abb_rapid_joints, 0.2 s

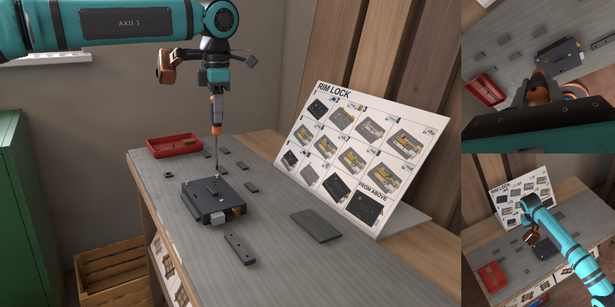R joints -3 9 80 0 91 -164, 752 35 226, 0 0 -100, -22 -98 0, 33. Camera 464 -708 478, 37 84 -41, 92 -40 0
MoveAbsJ [-2.9,9.3,79.7,0.1,90.9,-164.3], vmax, fine, tool0;
g_MoveTo 33.0;

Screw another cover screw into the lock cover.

MoveAbsJ [-2.9,9.1,80.6,0.1,90.0,-164.9], vmax, fine, tool0;
g_MoveTo 23.4;
